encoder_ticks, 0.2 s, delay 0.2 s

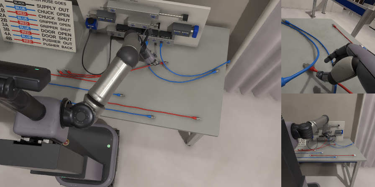R joints 111 34 16 79 100 76 14, 462 -427 851, 24 -45 -86, -89 -45 -1, 15, tips 12 20 104, 13 58 105, 5 37 62, -8 34 55. Torso joints 778. Base. Camera -178 -425 2281, 30 4 -95, 9 -100 -2
3314,2436,2224,2949,3189,2908,2211,15,12,20,104,13,58,105,5,37,62,-8,34,55,778,0,0,2048

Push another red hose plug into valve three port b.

3267,2435,2244,2871,3242,2941,2202,15,12,20,104,13,59,105,5,37,62,-8,33,55,778,0,0,2048
